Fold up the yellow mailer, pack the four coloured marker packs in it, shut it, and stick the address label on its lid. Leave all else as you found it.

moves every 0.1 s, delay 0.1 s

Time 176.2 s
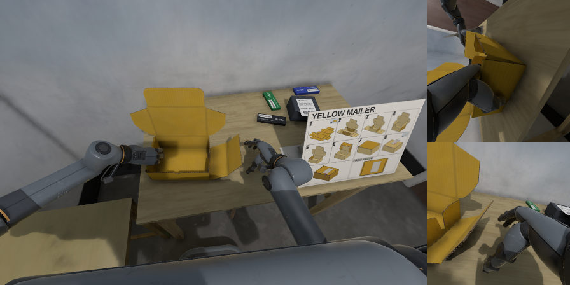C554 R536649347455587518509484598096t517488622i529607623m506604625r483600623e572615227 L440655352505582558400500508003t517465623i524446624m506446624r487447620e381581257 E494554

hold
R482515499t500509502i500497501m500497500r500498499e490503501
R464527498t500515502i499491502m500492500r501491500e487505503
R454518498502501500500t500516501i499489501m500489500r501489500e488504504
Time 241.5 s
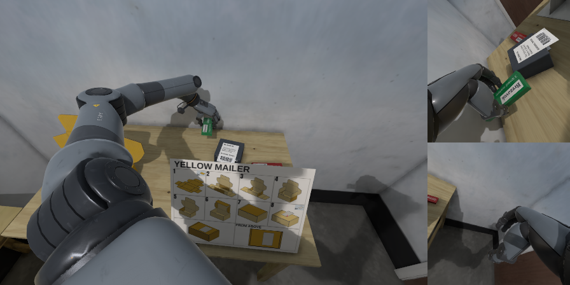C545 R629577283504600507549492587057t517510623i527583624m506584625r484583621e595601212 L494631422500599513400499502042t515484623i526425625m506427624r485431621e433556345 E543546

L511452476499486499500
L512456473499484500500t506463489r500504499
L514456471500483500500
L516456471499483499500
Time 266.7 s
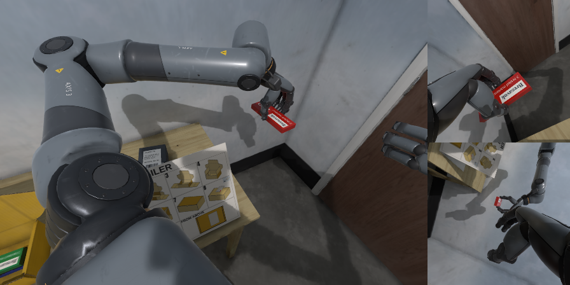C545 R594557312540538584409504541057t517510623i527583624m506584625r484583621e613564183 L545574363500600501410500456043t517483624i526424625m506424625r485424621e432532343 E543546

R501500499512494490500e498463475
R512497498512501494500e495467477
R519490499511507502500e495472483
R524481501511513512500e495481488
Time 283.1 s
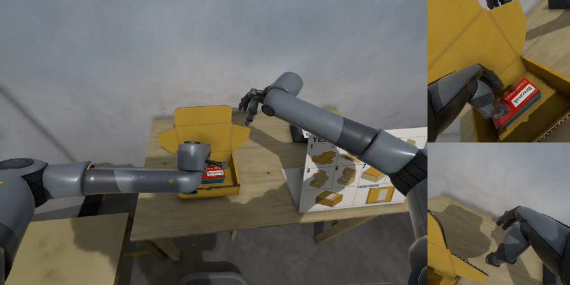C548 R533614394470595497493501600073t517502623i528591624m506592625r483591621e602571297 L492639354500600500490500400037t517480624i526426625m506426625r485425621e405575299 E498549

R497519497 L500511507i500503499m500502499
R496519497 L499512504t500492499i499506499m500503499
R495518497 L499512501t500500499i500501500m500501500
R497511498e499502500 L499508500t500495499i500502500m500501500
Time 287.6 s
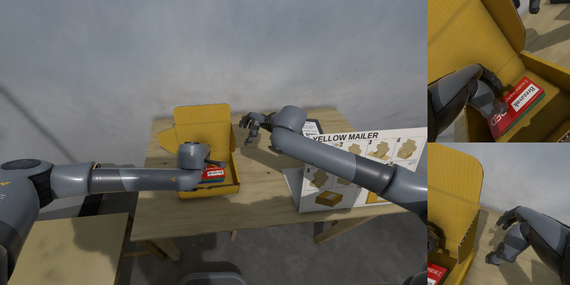C548 R533622378465594505495492600072t517503624i528591624m506592625r483591621e611576283 L492644357500600500490500400033t517478623i526429625m506429625r485429621e406576299 E498549

hold
hold
Lt500500501
R499501500
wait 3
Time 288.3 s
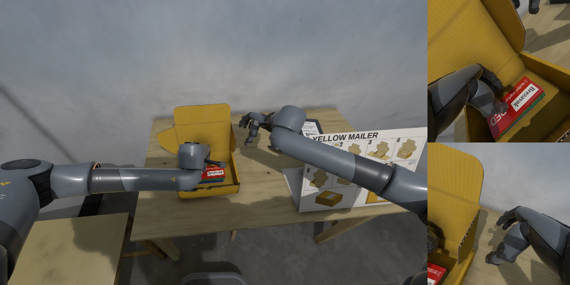C548 R533622378465594506495492600072t517503624i528591624m506592625r483591621e611576283 L492644357500600500490500400032t517477624i526429625m506429625r485429621e406576300 E498549

Rt500503500i499494501m500496500r500496500 L500484492t500505500i500496500m500496500r500496499
Rt500508500i499489501m500490500r501491500 L501461486t500512500i501490500m500490500r499490500e490483502
Rt500510500i499488500m500488500r501489500 L502445490t500515500i501486500m500485500r499487500e491476505
R499496498t500510500i499490500m500488500r501489500 L501443494t500516500i502484500m500483500r499485500e493475505
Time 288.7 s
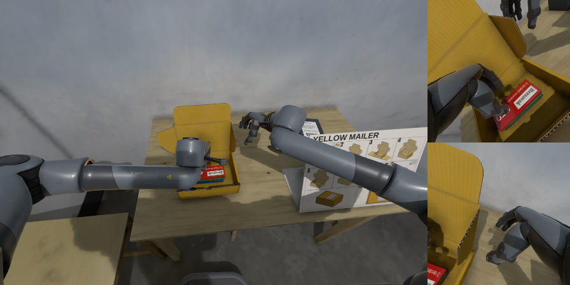C548 R533622377465594505495493600056t517509624i527581625m506583625r484583621e611576282 L492630352500600500490500400051t517488624i527420625m506420625r484420621e403570300 E498549

R495479496500499498500t500509500i499490500m500488500r501488500 L501443498r499488500e495474506
R490460495500498497500t500509500i499495500m500495500r500495500 L501444501e498474507
R487450494499498497500t500508500i500495500m500495500r500495500 L500444502e498474506
R487448493499498496500t500507498i499493498m500496499 L499444501i500499500e498472505
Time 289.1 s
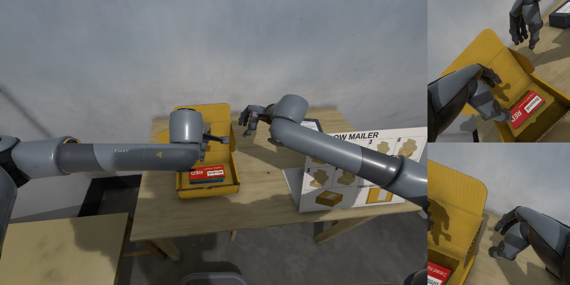C548 R529608376468595505493493600036t517520624i526572625m506573625r485574621e612570286 L492606353500600500491500400073t517498624i528409625m506408625r483409621e401559302 E498549

R487449491500497496500t500500499i500498500m500498500 L498444501
R485452488500497495500t500503500i500498500m500499500e497476514 L495445502500500498500
R476460483499496493500t501511498i500495499m500498499 L483455510500499492500
R465471478499495491500t500501500i500500499m500499500 L468468519500497487500
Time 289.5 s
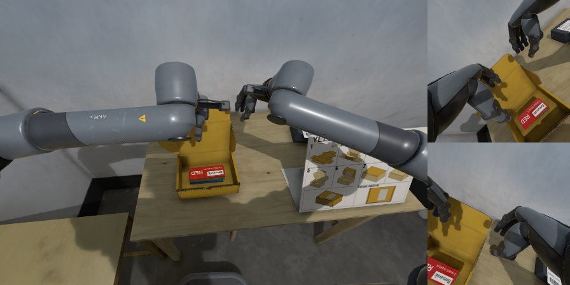C548 R522587370476597503488494599027t517526623i525567624m506570624r485571621e609560293 L489583355505600500491501400074t517498624i528409625m506408625r483408621e397550301 E498549

R458489475500493489500i500503500m500501500 L458484525500496483500
R457507475500493489500t499494501 L456496526500496481500
R467526478499495491500 L456501527500495481500
R479539483499496494500 L457501527500495482500e477498465
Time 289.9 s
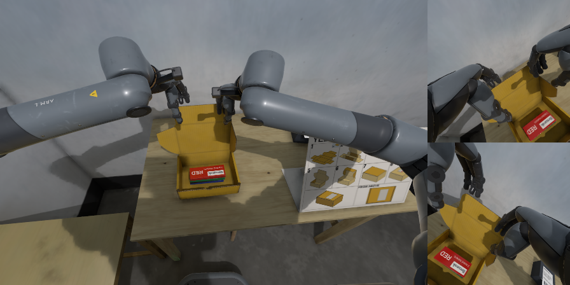C548 R507589360491600501479497598031t517523623i526570624m506571624r485571621e600561302 L472579366531595501498501400074t517498624i528409625m506408625r483408621e385550286 E498549

R487547489500497496500e490518502 L457501527501495482500
R491550493500498497500e492519499 L456500526501495481500
R492552494500499498500e493522496 L455502526500495481500
R491553494500499498500e492523496 L456506526500495482500
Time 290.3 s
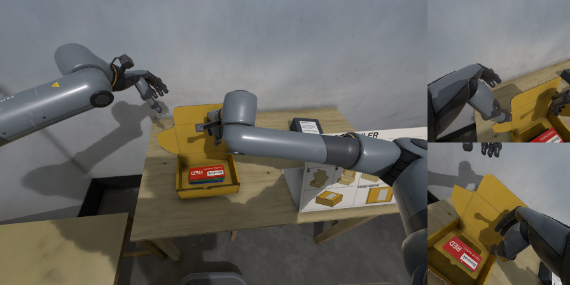C548 R502610356496600500476499597031t517523623i526570624m506571624r485571621e596570303 L454579378556583504505501400074t517498624i528409625m506408625r483408621e378549275 E498549

R490552494500498498500e490523496 L460517525501496483500
R490551495500498498500e488522497 L466530522501496485500
R491549497500499498500 L478542513500497490500
R493544501500499499500 L491551504
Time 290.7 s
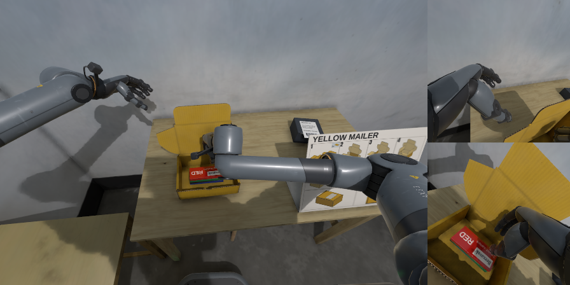C548 R497632354500600500473500596031t517523623i526570624m506571624r485571621e590579301 L440590387572569507510500400074t517498624i528409625m506408625r483408621e378555273 E498549

R496533507 L498556500
R499521511 L499557499
R500515508 L500557499
R500512503 L504553499
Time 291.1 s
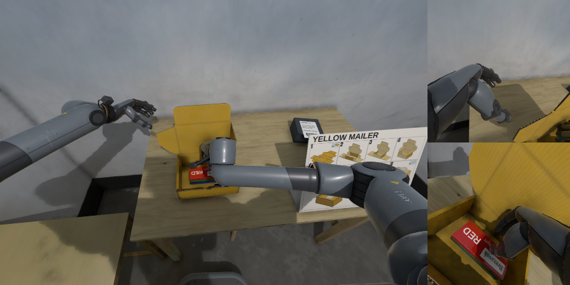C548 R496644358500600500473500596031t517523623i526570624m506571624r485571621e587584301 L439614387572569507510500401074t517498624i528409625m506408625r483408621e381566274 E498549

R500507501 L520539498
R501506500500500499500 L534523498
L527510500
Rt501500501
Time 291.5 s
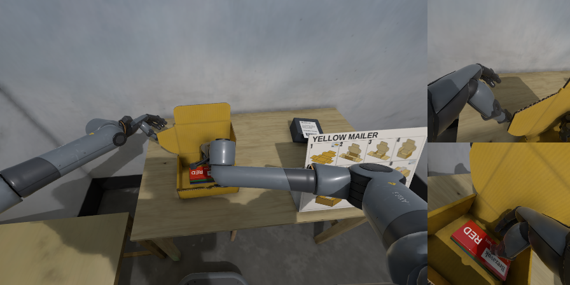C548 R496644358500600500473500596031t516523623i526570624m506570624r485571621e586584301 L449626386572569507510500401074t517498624i528409625m506408625r483408621e384574277 E498549

Rm500501501 L501500501
hold
hold
hold
hold
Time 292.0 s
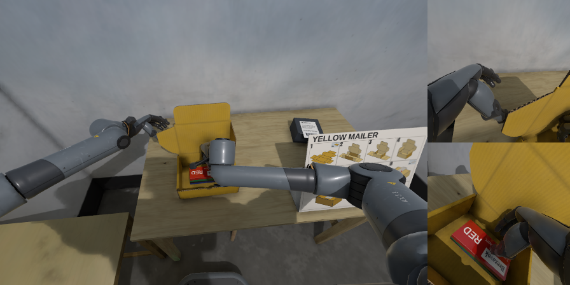C548 R496644358500600500473500596031t516523624i526570624m506571625r485571621e586584301 L450626386572569507510500401074t517498624i528409625m506408625r483408621e385575277 E498549

L499501502
Rm500500499
Rt502500500
hold
hold
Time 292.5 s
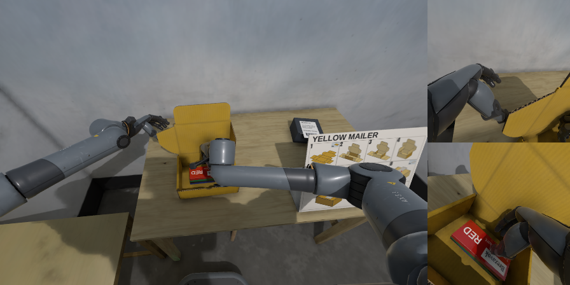C548 R496644358500600500473500596030t517523623i526570624m506570624r485571621e586584301 L450626386572569507510500401074t517498624i528409625m506408625r483408621e385574277 E498549

L501501488501499499500
L503501475501498499500
Rt501499501 L504501469501498499500
Rm500502501 L508500471502498498500t500501499
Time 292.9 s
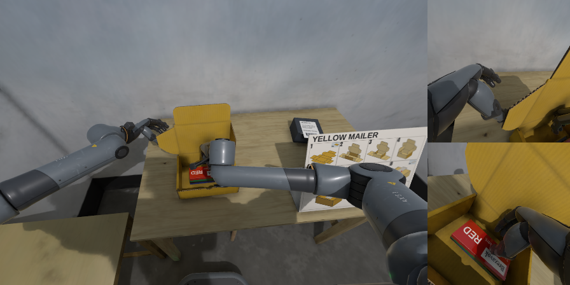C548 R496644358500600500472500596029t517524623i526570624m506569624r485571621e586584301 L451626378573568510513501401071t517495624i528409625m506408625r483408621e382577269 E498549

L515501476503497497500
R501506502m500503501 L522501482503497497500t500505499
Rm500504500 L527499490503496497500t500506499
L530497500504496497500t500507499
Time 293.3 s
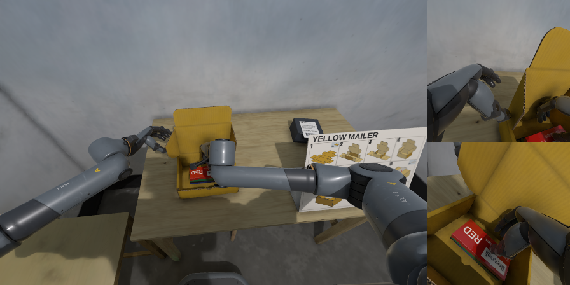C548 R496644358500600500473500596030t517524624i526570624m506569625r485571621e587584301 L459625370574565517518506402070t516495623i528409625m506408625r483408621e386589258 E498549

L529497510504496497500
Rt502498500 L525498518503496497500t501504500
L521500524503497497500t502502500
L517502528502498498500
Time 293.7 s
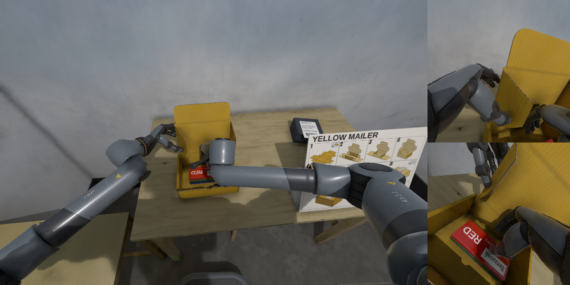C548 R496644359500600500473500596032t517523624i526570624m506572625r485571621e586584301 L469624376576560524523510403077t515502623i528409625m506408625r483408621e397601261 E498549

L510505531501498499500t503499501
L504506527t503498501
Rm500499500 L496501499500500500500t502496501e495496499
Rt500499501m500498500 L488496470499501501500t501493501
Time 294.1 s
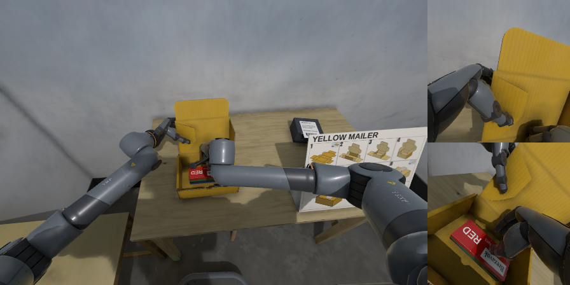C548 R496644358500600499473501596033t518522623i526570624m506573625r485571621e586584301 L471625383576560525524510403079t518504623i528409625m506408625r483408621e400601266 E498549

Rt500500501 L474497462498502502500t500492501
L463500469497503503500t500494501
Rt500499500 L456504485496504503500t499497500
Rt500499500 L455504498495505502500t499500500
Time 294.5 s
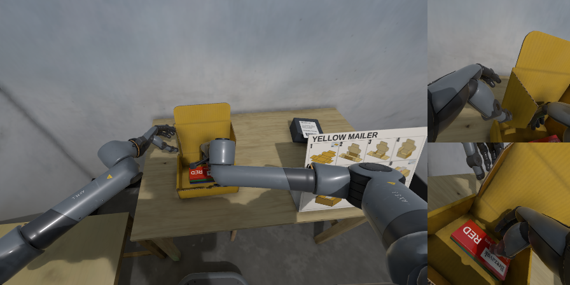C548 R496644359500600500473500596031t517523624i526570624m506571625r485571621e586584302 L457624370575563520520508402071t518496624i528409625m506408625r483408621e386590257 E498549

Rt500499500 L470502503t499502500
L488500503499501501500
hold
hold
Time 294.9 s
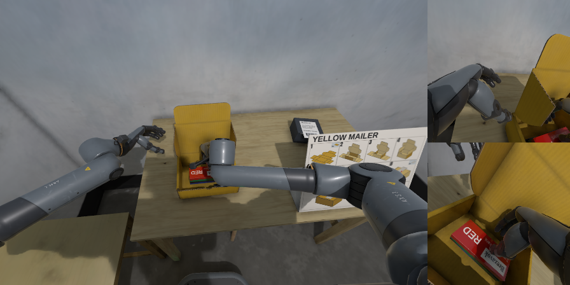C548 R496644358500600500473500596031t517523624i526570624m506570625r485571621e586584301 L449624371575564516517506402073t517498624i528409625m506408625r483408621e380580259 E498549

hold
R503486494501500500500t500495500i500505500m500505500r500504500e508493500 L505485500498500503500t500498500i500504500m500504500r500503500
R504465489t500488500i501510500m500512500r499509500e513486501 L510468500495501506500t500493500i499509500m500509500r501509500
R503450492503501501500t500484500i501515500m500515500r499513500e511482504 L513459500495502508500t500490500i499512500m500512500r501511500
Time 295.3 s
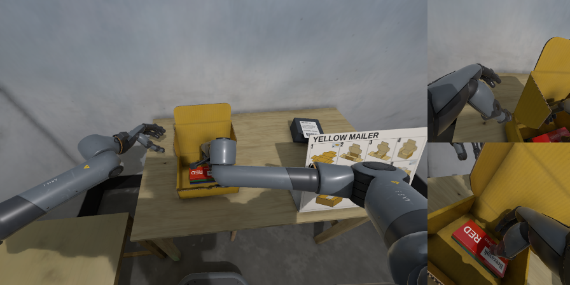C548 R497637356500600500473500596041t517518624i526575624m506576625r485575621e589581301 L451618370572568514516503401067t517496624i527413625m506412625r484412621e379576260 E498549

R502447498504501501500t500484500i502516500m500516500r499515500e508481506 L514459499495503508500t500490500i499511500m500512500r501511500
R501447502504501501500t500484500i502517500m500516500r498517500e505480508 L513459500495502507500t500491500i500505500m500505500r500505500
R500449503504501500500t500484499i502517500m500517500r499515499 L512460501494502507500t500502500i500501500m500501500r500505500e498473519
R501450503503501500500t500485498i501513500m500516500r499514499 L512460500494503507500t500493499i500506499m500503499
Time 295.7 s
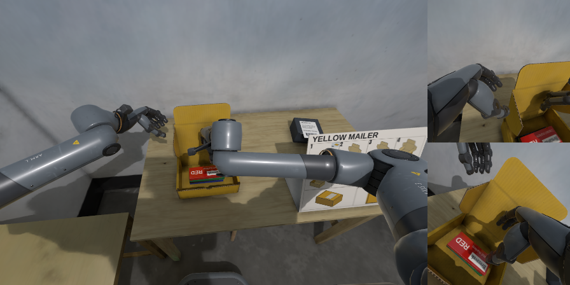C548 R497615356499600507474493596084t517497624i528597625m506597625r483596621e592573304 L456601370564577506513497401048t517486624i526422625m506422625r485422621e378565267 E498549

R502448503503500501500t500490498 L512458499495503507500t500500499i500502500m500502500
R503448502504500501500i500504499r499506500 L513459499495502508500t500496500
R502449501505501500500r500504500 L515461500494502509500t500492499i500504500m500503500
R502452504506501501500e500479506 L517469500492503510500t500498500i500499500m500501500
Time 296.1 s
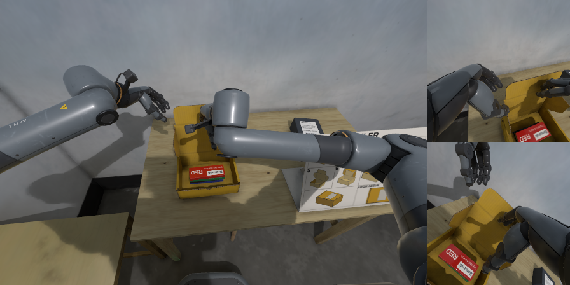C548 R498592357498599513475487596096t517487622i529605624m506607625r482606621e592565307 L462583370555584497511490401041t517482624i526426625m506425625r485424621e380557277 E498549

R502457508508502502500e502481504 L518477500492504511500m500499500
R504473510512503503500 L519484500492504511500
R506490511515503503500 L519489500492503511500m500499500
R507504512517503503500 L519492499492503511500
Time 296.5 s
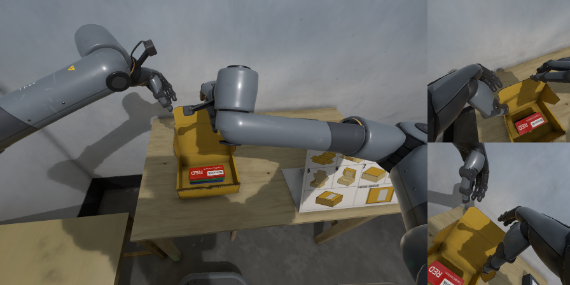C548 R500580362495595529480470593096t517487622i529606623m506607625r482607621e594562306 L469576369540590484508479403042t517482623i526424625m506424625r485424621e388553291 E498549

R506512513518503503500 L520495499492503511500
R506517513517503504500 L520499499492503512500
R506518512517503504500 L519500500492503512500
R507518512517503504500 L519501500492503511500
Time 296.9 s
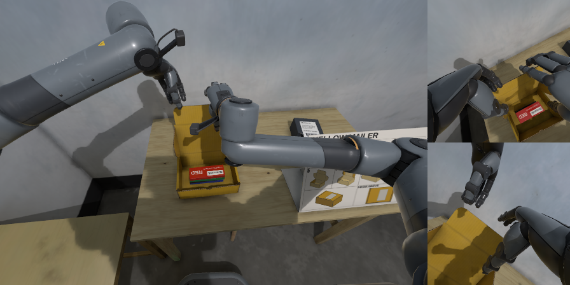C548 R502585368493584553486446583096t517487622i529606623m506607625r482607621e597569302 L477575368523593471509469405042t517482623i526424625m506424625r485424621e399549302 E498549

R507519512517503504500e503517490 L519502499492504511500
R506519512517503503500e500516492 L518505499493504511500
R505518512516503503500e498516493 L517508499493503510500
R503512507510502502500 L510506499496501506500
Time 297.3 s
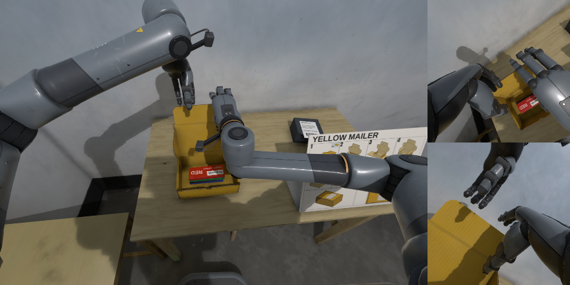C548 R505592374492568573493427568096t517487622i529606623m506607625r482607621e597576298 L484577367506591460510460409042t517482623i526424625m506424625r485424621e412546311 E498549

R501505502 L503502500499500502500
hold
L499499499
hold
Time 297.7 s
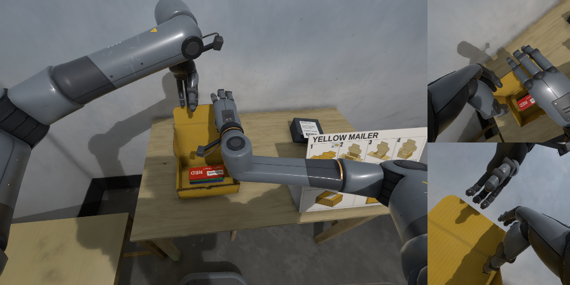C548 R505593375492566575493425565096t517487622i529606623m506607625r482607621e597577298 L485578367504591459510459409042t517482623i526424625m506424625r485424621e414546312 E498549

hold
L501500500
R501499500 L501500499
hold
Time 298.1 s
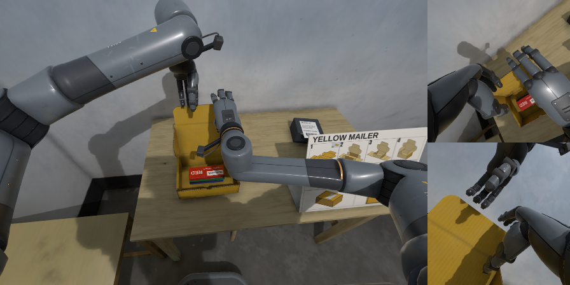C548 R505593375492566575493425566096t517487622i529606623m506607625r482607621e597577297 L485578367504591459510459409042t517482623i526424625m506424625r485424621e413546311 E498549

hold
hold
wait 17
R499511495501500500500
R499521490502500501500
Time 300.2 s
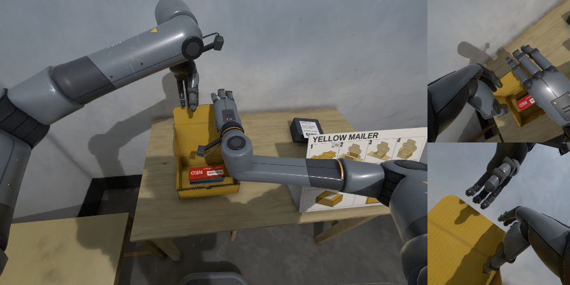C548 R505593375492566575493425565096t517487622i529606623m506607625r482607621e597578297 L485578367504591459510459409042t517482623i526424625m506424625r485424621e413546311 E498549

R501520482507500501500
R503514474512500501500e503512489
R503517472513500502500i500497501e503512489
R503522476511500502500i499493503e501513489
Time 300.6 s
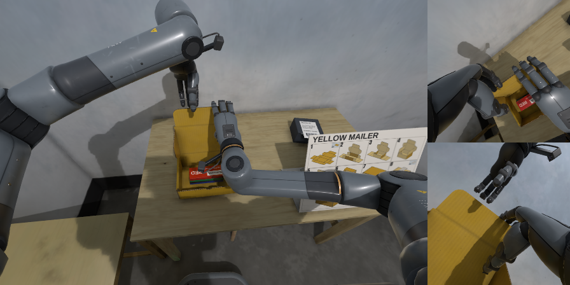C548 R506600367491555583495416555096t517487622i530612621m506607625r482608621e598583293 L485578367504591459510459409042t517482623i526424625m506424625r485424621e413546312 E498549

R503527481507500500500i499490504e499513490
R503533485i499487505m500498500r500495502e499512491 L500504503
R502539491498500499500i498483506e497512493 L499519506498501500500
R500536495i498484506m500497500r501494502e495511495 L498534509496501500500
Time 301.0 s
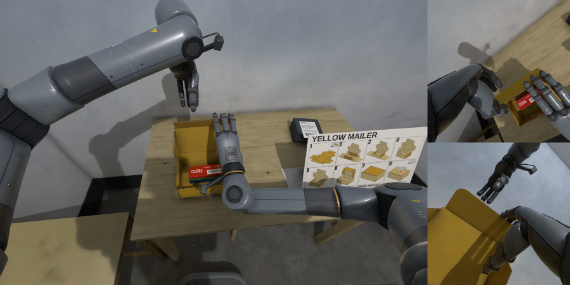C548 R507609358490545589496411545096t517487622i530611621m506608624r482609620e598588290 L485578367504591459510459409042t517482623i526424625m506424625r485424621e413547312 E498549

R499533499i499488504 L498541508495500499500
R499529501m500499500r500501500 L499539506496500499500
R500519501i499493502m500501500 L500524503
Ri500495501 L501509501
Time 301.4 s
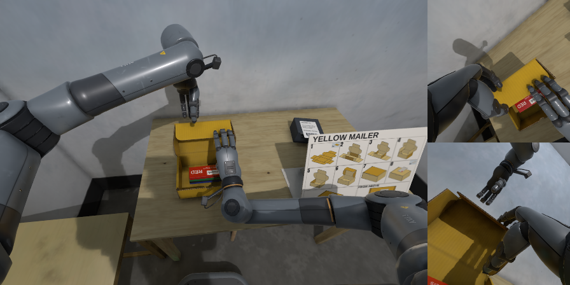C548 R507621357490546588496411546096t517487622i529602625m506606624r482606622e595592287 L485595369505588453509453412042t517482623i526424625m506424625r485424621e415553312 E498549

Ri500497501
Ri500499500
Ri500499500
Ri500499500
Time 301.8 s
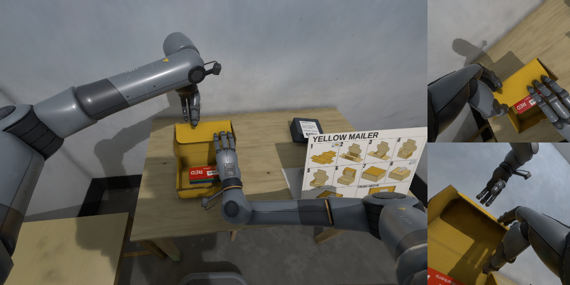C548 R507622357490546588496411546096t517487622i529602625m506607624r482607621e595592287 L485595370505588453509453412042t517482623i526424625m506424625r485424621e415553312 E498549

Ri500499500 L499499501
Ri500500499
Ri500499500 L499499500
Ri500496501 L499500500
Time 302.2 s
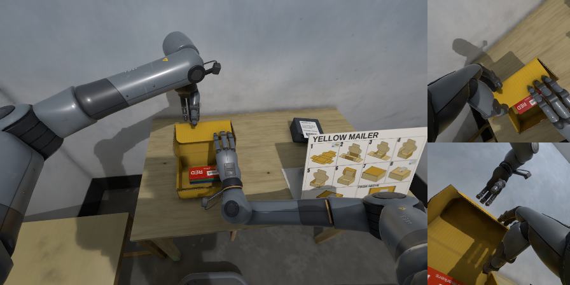C548 R507622357490546588496411546096t517487622i529605623m506607624r482607621e595592287 L485595370505588453509453412042t517482623i526424625m506424625r485424621e415553312 E498549

Ri499492503
hold
Ri499492502
hold
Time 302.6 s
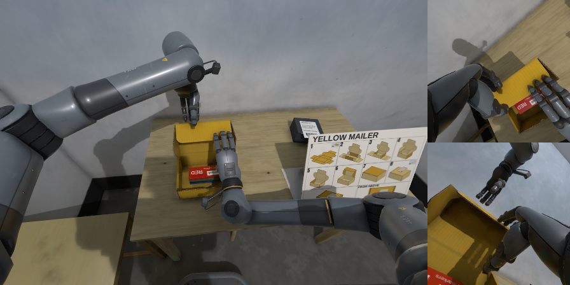C548 R507622357490546588496411546096t517487622i529602625m506608624r482607621e595592287 L485595370505588454509453412042t517482623i526424625m506424625r485424621e415553312 E498549

hold
Ri499495501
hold
Ri499494501
